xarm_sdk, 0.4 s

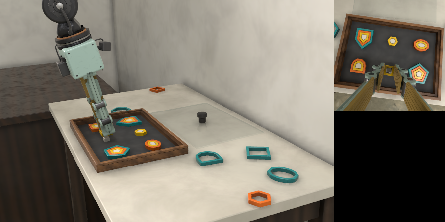R 900 -75 55, 24 0 -97, 0 -100 0, 28. Camera 647 -1132 459, 36 87 -33, 92 -39 -3
arm.set_servo_cartesian([900.3, -74.5, 54.9, 179.9, -14.1, -0.1])
arm.set_gripper_position(134)

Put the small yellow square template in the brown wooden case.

arm.set_servo_cartesian([900.2, -73.6, 50.8, 179.9, -14.1, -0.1])
arm.set_gripper_position(82)
